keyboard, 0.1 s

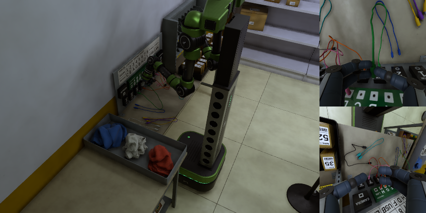R 266 1176 2006, -31 88 -36, -21 -43 -88, 22, tips 0 -20 129, 12 19 131, -12 19 131. L -88 1299 1697, 0 98 22, -69 16 -70, 3, tips 0 11 127, 12 -10 130, -12 -9 131. Base. Camera 1490, 1 67 74, 100 -1 0

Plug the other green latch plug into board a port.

L> a13 f2 w3 q1 x3
